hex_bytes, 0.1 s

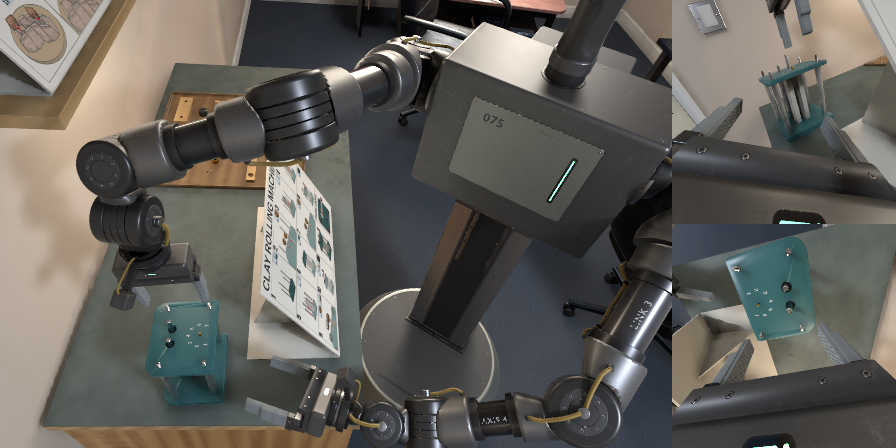R -230 704 406, 10 100 0, -99 10 -8, 90. L -68 799 297, -95 -1 30, 26 50 83, 110. Base. Camera 920, 5 77 64, 100 -7 0

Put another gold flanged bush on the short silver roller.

70B7FB8097E3805808352800800800800800800000800800800
